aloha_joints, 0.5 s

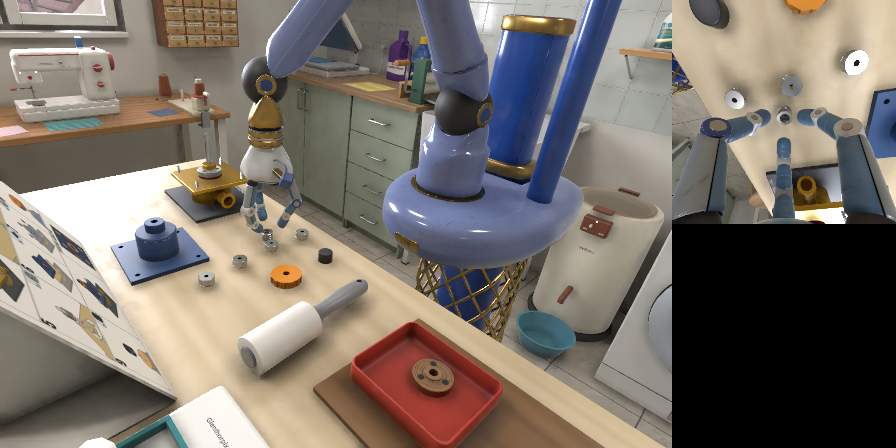R joints 6 26 -16 118 12 38 12, 438 -134 41, 0 0 -100, 75 -67 0, 36, tips 0 -26 147, 22 13 147, -22 13 147. Torso joints 558. Base. Camera 801 448 410, -60 -64 -48, -75 65 6
[0.099, 0.452, -0.286, 2.055, 0.202, 0.657, 0.212, 0.25, 0.000, -0.026, 0.147, 0.022, 0.013, 0.147, -0.022, 0.013, 0.147, 0.558, 0.000, 0.000, 0.000]

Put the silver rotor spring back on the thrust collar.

[0.103, 0.470, -0.277, 2.060, 0.211, 0.634, 0.206, 0.25, 0.000, -0.026, 0.147, 0.023, 0.012, 0.147, -0.023, 0.013, 0.147, 0.558, 0.000, 0.000, 0.000]
